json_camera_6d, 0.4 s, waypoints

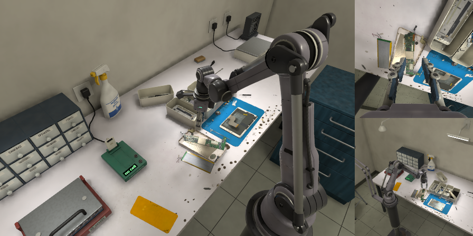R 93 16 894, 0 69 73, 28 -70 66, 41. Camera 757, -1 -71 -71
{"arm": {"position": [0.093, 0.016, 0.894], "rotation": [-0.959, -0.203, 0.197, 0.284, -0.696, 0.659], "gripper": 0.041}}

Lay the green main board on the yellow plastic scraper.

{"arm": {"position": [0.105, 0.050, 0.902], "rotation": [-0.953, -0.212, 0.218, 0.304, -0.681, 0.666], "gripper": 0.041}}
